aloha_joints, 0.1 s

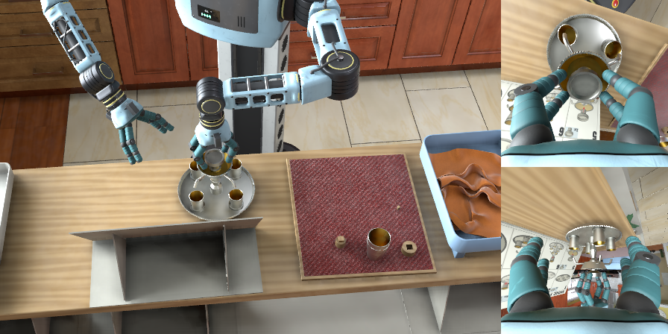R joints -66 131 41 114 140 -18 -150, 454 -79 111, 16 69 -71, -97 22 0, 112, tips 19 -66 131, 19 66 131, -19 66 131, -19 -66 131. L joints 94 36 -96 101 -87 86 -166, 465 112 151, 0 0 -100, -63 77 0, 49, tips 18 32 131, 19 -33 131, -19 -32 131, -19 32 131. Torso joints 667. Base. Camera 1494 602 1525, -58 -22 -78, -36 93 0
[1.646, 0.628, -1.669, 1.762, -1.520, 1.508, -2.897, 0.44, 0.018, 0.032, 0.131, 0.019, -0.033, 0.131, -0.019, -0.032, 0.131, -0.019, 0.032, 0.131, -1.149, 2.291, 0.712, 1.995, 2.451, -0.319, -2.619, 1.00, 0.019, -0.066, 0.131, 0.019, 0.066, 0.131, -0.019, 0.066, 0.131, -0.019, -0.066, 0.131, 0.667, 0.000, 0.000, 0.000]

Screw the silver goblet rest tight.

[1.645, 0.628, -1.670, 1.762, -1.519, 1.506, -2.513, 0.44, 0.019, 0.033, 0.131, 0.019, -0.034, 0.131, -0.019, -0.033, 0.131, -0.019, 0.032, 0.131, -1.149, 2.291, 0.711, 1.995, 2.451, -0.318, -2.619, 1.00, 0.019, -0.066, 0.131, 0.019, 0.066, 0.131, -0.019, 0.066, 0.131, -0.019, -0.066, 0.131, 0.667, 0.000, 0.000, 0.000]
